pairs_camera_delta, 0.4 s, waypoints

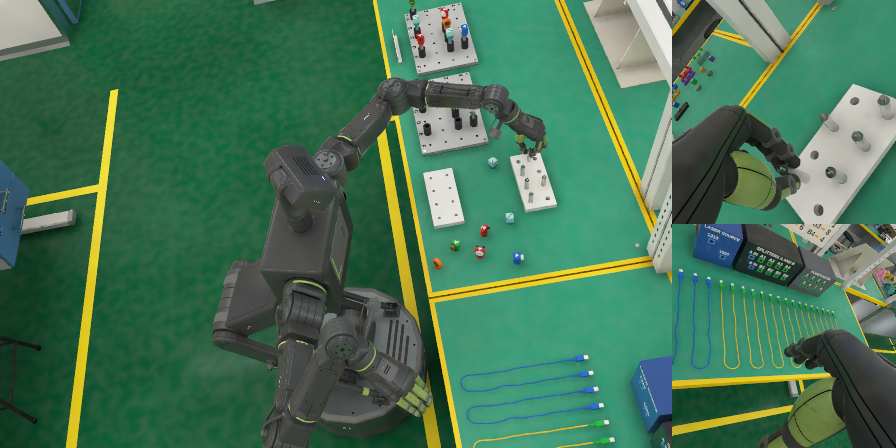R 142 348 1460, 19 53 83, 86 32 -40, 96, tips 15 -12 123, 21 106 124, 4 106 125, -13 107 122, -28 104 102. L 570 -215 2013, 19 53 83, -94 -15 31, 5, tips 15 -36 125, 24 -55 126, 6 -58 126, -10 -41 61, -22 -40 55. Camera 1750, -19 -53 -83

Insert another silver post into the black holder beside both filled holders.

R: position x=-1 y=-1 z=+0 rotation rx=+0.0 ry=+0.1 rz=+0.0 | L: position x=-73 y=-60 z=+37 rotation rx=-0.1 ry=-0.1 rz=+0.1 grip=-5 thumb thumb_x=+0 thumb_y=-3 thumb_z=-1 index index_x=+0 index_y=+1 index_z=+0 middle middle_x=+0 middle_y=+2 middle_z=-1 ring ring_x=+0 ring_y=+0 ring_z=+2 little little_x=+1 little_y=+1 little_z=+1
